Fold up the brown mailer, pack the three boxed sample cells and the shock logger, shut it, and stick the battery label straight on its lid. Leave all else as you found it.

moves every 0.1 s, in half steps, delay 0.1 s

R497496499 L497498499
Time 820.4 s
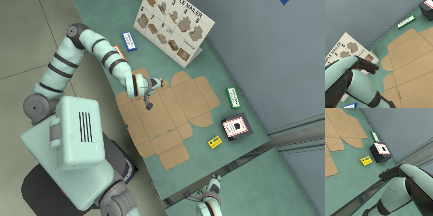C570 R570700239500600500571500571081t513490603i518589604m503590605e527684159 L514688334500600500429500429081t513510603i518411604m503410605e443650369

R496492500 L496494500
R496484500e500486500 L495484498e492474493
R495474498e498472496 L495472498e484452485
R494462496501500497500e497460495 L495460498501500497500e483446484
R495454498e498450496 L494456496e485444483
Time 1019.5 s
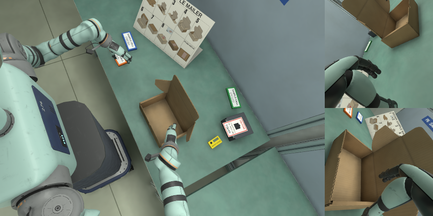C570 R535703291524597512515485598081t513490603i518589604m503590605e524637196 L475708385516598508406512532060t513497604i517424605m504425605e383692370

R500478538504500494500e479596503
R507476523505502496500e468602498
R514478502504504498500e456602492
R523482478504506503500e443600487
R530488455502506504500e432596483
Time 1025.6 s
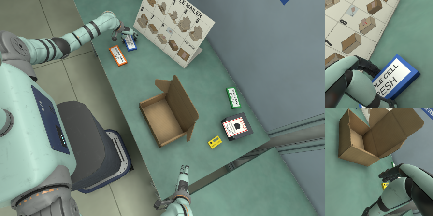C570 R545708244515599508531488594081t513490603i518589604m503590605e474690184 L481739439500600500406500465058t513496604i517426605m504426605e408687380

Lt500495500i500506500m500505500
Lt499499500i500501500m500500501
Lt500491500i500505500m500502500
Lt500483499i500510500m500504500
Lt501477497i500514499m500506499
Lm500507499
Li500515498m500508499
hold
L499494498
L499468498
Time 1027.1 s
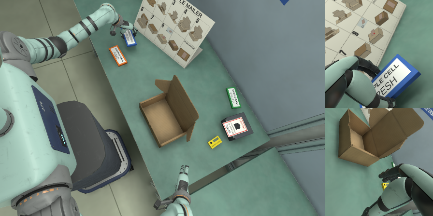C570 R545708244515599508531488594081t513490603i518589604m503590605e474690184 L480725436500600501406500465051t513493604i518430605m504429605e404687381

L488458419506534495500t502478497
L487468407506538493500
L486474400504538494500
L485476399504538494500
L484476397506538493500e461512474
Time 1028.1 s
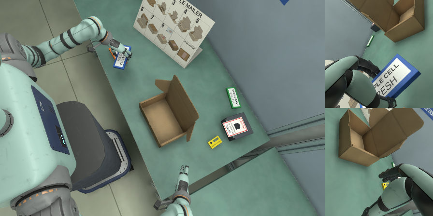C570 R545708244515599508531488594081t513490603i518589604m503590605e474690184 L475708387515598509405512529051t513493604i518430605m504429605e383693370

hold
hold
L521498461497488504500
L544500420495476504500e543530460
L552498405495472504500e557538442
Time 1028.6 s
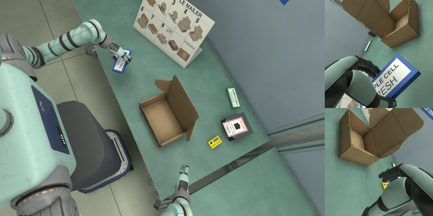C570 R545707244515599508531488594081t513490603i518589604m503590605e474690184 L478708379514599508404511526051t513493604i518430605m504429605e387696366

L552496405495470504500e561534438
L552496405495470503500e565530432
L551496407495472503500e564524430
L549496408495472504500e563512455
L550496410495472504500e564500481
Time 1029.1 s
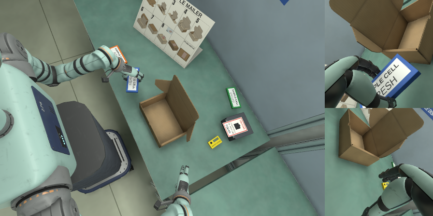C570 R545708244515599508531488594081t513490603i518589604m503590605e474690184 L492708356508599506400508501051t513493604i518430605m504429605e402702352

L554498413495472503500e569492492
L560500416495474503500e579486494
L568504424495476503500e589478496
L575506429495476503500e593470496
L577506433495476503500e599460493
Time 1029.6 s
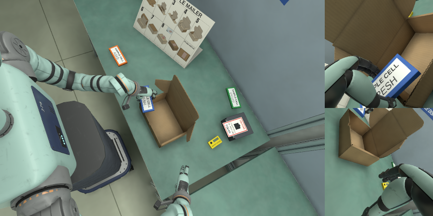C570 R545708244515599508531488594081t513490603i518589604m503590605e474690184 L509709332503600504403504475051t513493604i518430605m504429605e423700348

L576508435495478503500e594456489
L566520447495480503500e576462477
L552536460494484501500e551472472
L534558477496490500500e524484486
L516576492
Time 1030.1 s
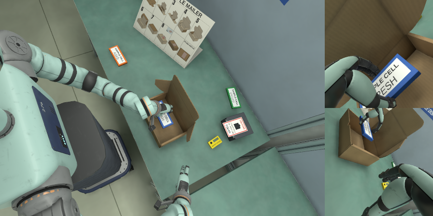C570 R546708244515599508531488594081t513490603i518589604m503590605e474690184 L529716316499600501410500456051t513493604i518430605m504429605e445690343

L505578502
L503572505
L501560506
L498544505
L495522503
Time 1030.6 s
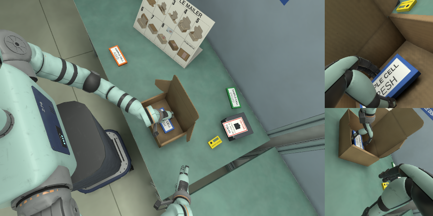C570 R545708244515599508531488594081t513490603i518589604m503590605e474690184 L532735315499600501411500454051t513493604i518430605m504429605e447689342

L496504502
L496500502
hold
L496500502500500500500t502483498i499511499m500506499
L498500501t501494500i500504500m500502500
Lt500501500i500499500m500499500
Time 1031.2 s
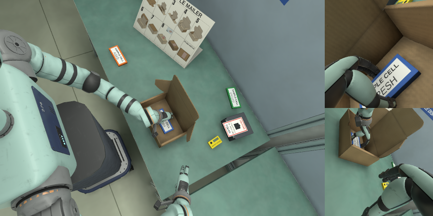C570 R545708244515599508531488594081t513490603i518589604m503590605e474690184 L532738316500600501411500455051t514494604i518430605m504429605e446689342

Lt500501500i500498500m500498500
Lt500501500i500498500m500498500
Lt500502500i500498500m500497500
Lt500505500i500494500m500494500
Lt500509500i500488500m500487500
Li500486499m500486500
Li500492499m499488500
Lt499501500i500499500m499492500
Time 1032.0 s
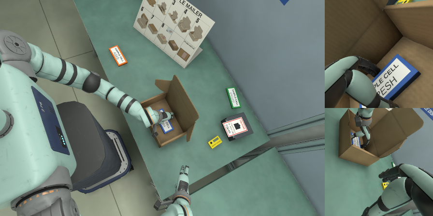C570 R545708244515599508531488594081t513490603i518589604m503590605e474690184 L532738315500600501411500454076t513504604i518415605m504416605e446689342

Li500503501
L499498503m500498500
Lm500500501
Lm500501500
L496496502m500502500
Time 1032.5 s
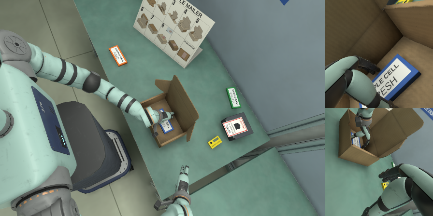C570 R545708244515599508531488594081t513490603i518589604m503590605e474690184 L532738316500600501411500454078t512505604i518417606m503412605e447689342

L496492502m500503500
L496468500m500504500e503498507
L496440500m500504500
L493420499
L490412498
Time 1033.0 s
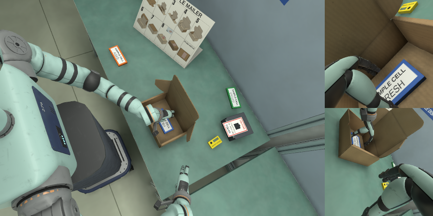C570 R545708244515599508531488594081t513490603i518589604m503590605e474690184 L532727316500600500411500455075t512505604i518417606m503417605e446689343

L481418507500502500500
L469428519502506499500e487506515
L452448538504510498500e478502557
L439466553504516498500e465500585
L431480564504520498500e447504585
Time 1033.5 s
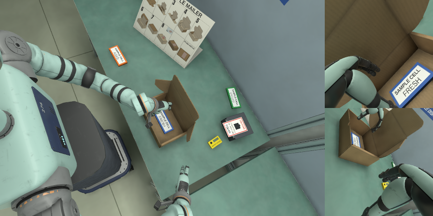C570 R545708244515599508531488594081t513490603i518589604m503590605e474690184 L522711323502600502408502462075t512504604i518417606m503417605e440690354

L426486568504520498500e433506578
L424488569504520498500e426500577
L426488568504520498500e422490579
L430490573504522498500
L435494577504524498500
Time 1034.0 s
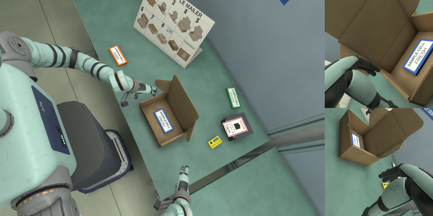C570 R545708244515599508531488594081t513490603i518589604m503590605e474690184 L504708339505600504403506479075t512504604i518417606m503417605e424690371

L441496581504526498500
L445496586505528497500
L447498589505530497500
L446500587505530496500
L448498587505530496500
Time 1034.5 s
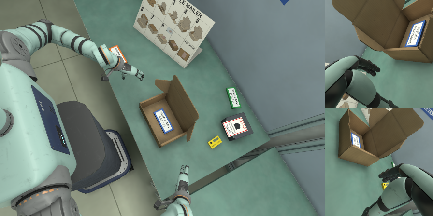C570 R545708244515599508531488594081t513490603i518589604m503590605e474690184 L489708362510599507401509505075t512504604i518417606m503417605e398676392

L450498586505530496500
L449498584503530496500
L454496580503526496500
L473496550503516496500
L491498518
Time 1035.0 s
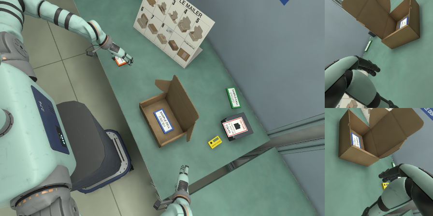C570 R545707244515599508531488594081t513490603i518589604m503590605e474690184 L475708385516598508406513532075t512504604i518417606m503417605e378646403

hold
hold
hold
hold
L498496496
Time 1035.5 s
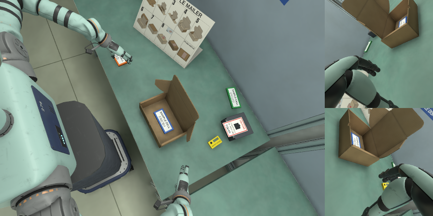C570 R545708244515599508531488594081t513490603i518589604m503590605e474690184 L475708385516598508406512532075t512504604i518417606m503417605e378646403

hold
hold
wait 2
L506496493502502499500e502520495
L516494483502504499500e503548488
L526490479503506496500e507574477
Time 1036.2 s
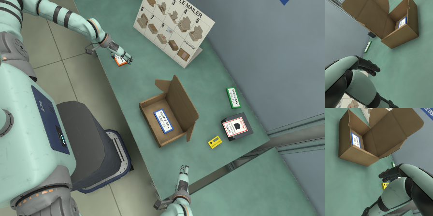C570 R545707244515599508531488594081t513490603i518589604m503590605e474690184 L476707384516598508407512534075t512504604i518417606m503417605e379651401

L526486481502506495500e507596463
L523484487503502496500e508610447
L510486498e510614431
L494492507502498499500e505606418
L480502514498496501500e505594413
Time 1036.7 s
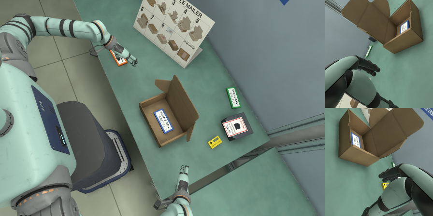C570 R545708244515599508531488594081t513490603i518589604m503590605e474690184 L482705381519598509408514537075t512504604i518417606m503417605e381673390

L471508518497494504500e505576418
L468512517500494504500e505556431
L476510511500496504500e505534454
L489504505e503514479
L496500502501498502500e502504495
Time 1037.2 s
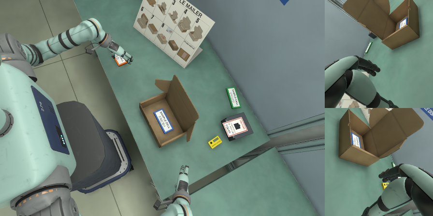C570 R545708244515599508531488594081t513490603i518589604m503590605e474690184 L475707385516598507406513533075t512504604i518417606m503417605e382692370

hold
hold
hold
hold
L492504517496484502500
L488512535495470504500
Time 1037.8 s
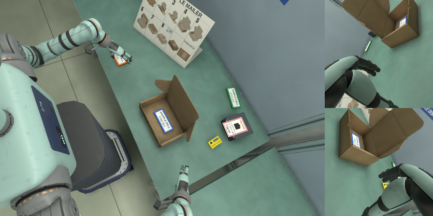C570 R545708244515599508531488594081t513490603i518589604m503590605e474690184 L475708385516598508406512532075t512504604i518417606m503417605e382692370

L486516540495464504500
L487516542494462505500
L487514542494464505500e503510483
L487514542495464504500
L486516540496462506500
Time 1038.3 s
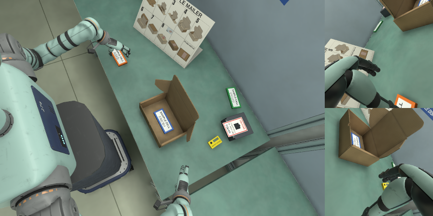C570 R545708244515599508531488594081t513490603i518589604m503590605e474690184 L471712396509599505400509499075t512504604i518417606m503417605e382694367

L486516540496462506500
L487514542495464504500
L488514541495464504500
L487514542496464506500
L487512537495466504500
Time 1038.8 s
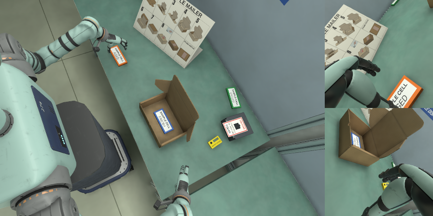C570 R545708244515599508531488594081t513490603i518589604m503590605e474690184 L467718408502600502408502461075t512504604i518417606m503417605e384696365

L492508521497478504500
L497502508
hold
hold
hold
hold
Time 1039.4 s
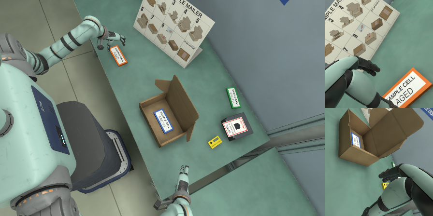C570 R545708244515599508531488594081t513490603i518589604m503590605e474690184 L466720412500600500414500450075t512504604i518417606m503417605e386696364

hold
L498496501
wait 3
L500526500e504508485
L502554499
L501558497
L499552498500502500500
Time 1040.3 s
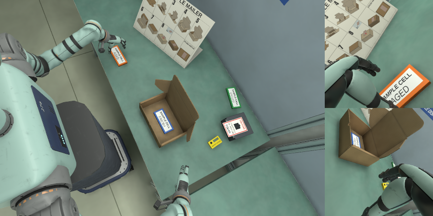C570 R545708244515599508531488594081t513490603i518589604m503590605e474690184 L466727412500600500414500450075t512504604i518417606m503417605e386698362

L499546498
L499536498
L500518500
hold
hold
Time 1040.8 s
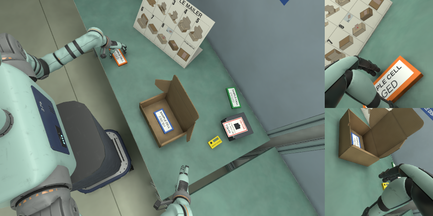C570 R545708244515599508531488594081t513490603i518589604m503590605e474690184 L466737412500600500413500451075t512504604i518417606m503417605e386699359

hold
L497504499t500495500i500504500m500505500
L497510499
L500508500t500496500i500504500m500505500
L500502500t500496500i500504500m500505500
Lt500496500m500505500
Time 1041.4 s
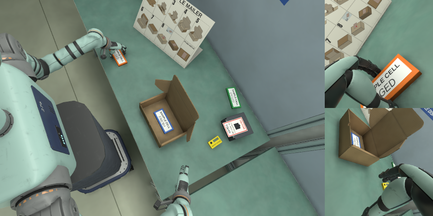C570 R545708244515599508531488594081t513490603i518589604m503590605e474690184 L466739412500600500413500451065t512500605i518422606m503422605e387699359

Lt500496500i500504500m500505500
Lt500496500i500504500m500505500
Lt500496500m500505500
Lt500496500i500504500m500502500
Lt500501500m500499500
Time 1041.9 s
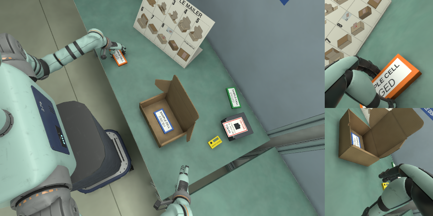C570 R545708244515599508531488594081t513490603i518589604m503590605e474690184 L466739412500600500413500451055t512496605i518428606m503428605e387699359

Li500499500
Lt501492500i500503500m500503500
Lt501483499i500509499m500506499
Lt501478498i500513499m500508499
Li500513499m500508499
Lt501479497i500514499m500509499
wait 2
L499468498
L499436498
L500424496
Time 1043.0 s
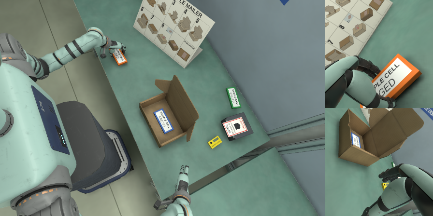C570 R545708244515599508531488594081t513490603i518589604m503590605e474690184 L466733412500600500413500451051t513493604i518430606m503430605e386698360

L502424490500502500500e503496512
L505434482503514496500
L506446475505528496500
L507460468505534496500
L510472460505536496500
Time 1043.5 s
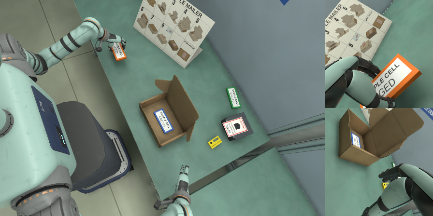C570 R545708244515599508531488594081t513490603i518589604m503590605e474690184 L468717407502600503406503466051t513493604i518430606m503430605e384696364

L511478457505538496500
L511478457506538493500
L511478457506538493500e494494507
L511478457505538496500e498494510
L511478457505538496500e500492513
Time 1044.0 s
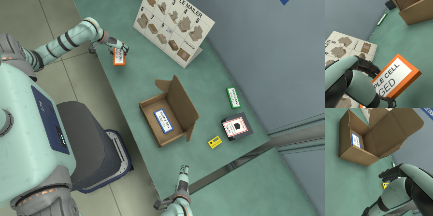C570 R545708244515599508531488594081t513490603i518589604m503590605e474690184 L471712396508599507400508498051t513493604i518430606m503430605e382694366

L511480457504538494500
L511480457504538494500
L511480462505536496500
L507486477503522496500
hold
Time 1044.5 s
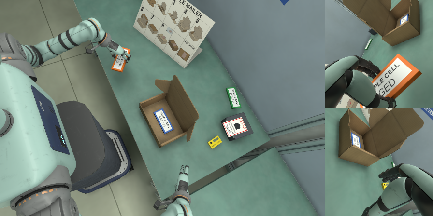C570 R545708244515599508531488594081t513490603i518589604m503590605e474690184 L475708386515599508406512531051t513493604i518430606m503430605e382692371

L499496498
hold
L501496493500498500500
L519498460498488501500e521518479
L540498426495478503500e541532461
L550498410495472504500e554534450
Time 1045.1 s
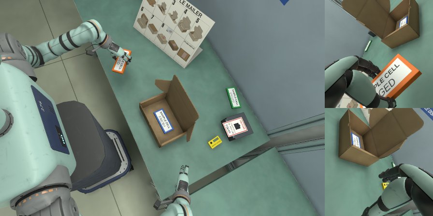C570 R545708244515599508531488594081t513490603i518589604m503590605e474690184 L478708379514599507404512526051t513493604i518430606m503430605e387695367

L551496407495472504500e559532443
L551496407495472504500e564532434
L550498410495472504500e567528426
L548496411495472503500e563516441
L550496410496474502500e561504471
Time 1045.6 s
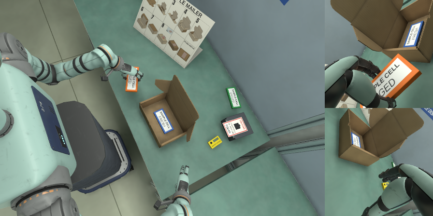C570 R545708244515599508531488594081t513490603i518589604m503590605e474690184 L491708357508599506400508502051t513493604i518430606m503430605e401702353

L552498413495474504500e566494491
L556502418495474504500e576488497
L564504425495476503500e583480498
L570504429495476503500e590474499
L575504434495476503500e594464498
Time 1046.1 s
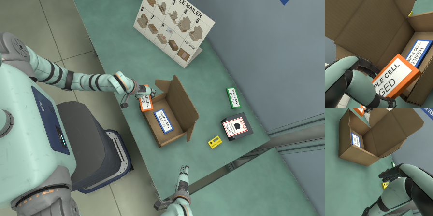C570 R545708244515599508531488594081t513490603i518589604m503590605e474690184 L508709334503600504403504476051t513493604i518430606m503430605e421700348

L574508436495478503500e592458494
L567516444495480503500e581458484
L557526457496480500500e560468472
L540546472496488500500e534480479
L524564486497496499500e518490496
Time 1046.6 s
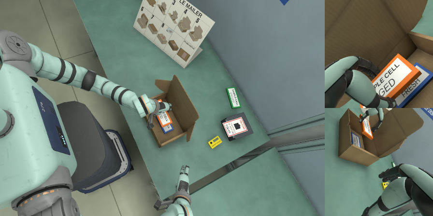C570 R545708244515599508531488594081t513490603i518589604m503590605e474690184 L529716317500600501411500455051t513493604i518430606m503430605e446689343

L513570498e506496504
L504568505e501498506
L500556504
L497542504
L496522502
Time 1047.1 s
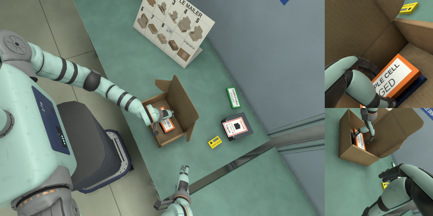C570 R545708244515599508531488594081t513490603i518589604m503590605e474690184 L532732316500600501411500454051t513493604i518430606m503430605e447688344

hold
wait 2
Lt500484499i499510499m501507499
Lt500494500i500503500m500502500
Lt500501500i500499500m500499500
Lt500501500i500499500
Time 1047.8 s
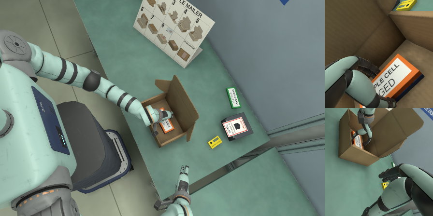C570 R545708244515599508531488594081t513490603i518589604m503590605e474690184 L532735316500600500411500455054t512495604i518428606m503428605e447689344

Lt500501500i500498500m500498500
Lt500502500i500498500m500498500
Lt500505500i500494500m500494500
Lt500509500i500490500m500490500
Li500492500
hold
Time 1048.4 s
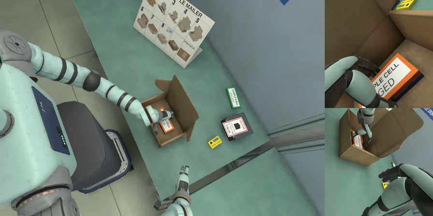C570 R545708244515599508531488594081t513490603i518589604m503590605e474690184 L532735316500600500411500455070t512502605i518419606m503420606e446689344

Lt500501500
hold
L498496501
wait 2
L496494502
L496488502
L496464500
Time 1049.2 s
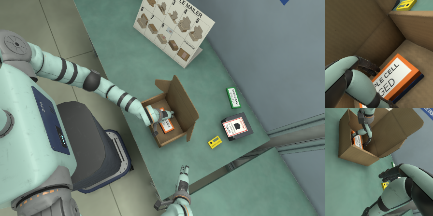C570 R545708244515599508531488594081t513490603i518589604m503590605e474690184 L532735316500600500411500455074t512504605i518417606m503417605e446689344

L496436500
L489420501
L482414504e498502501
L467424520502506499500e489504523
L452442538502512499500e471510542
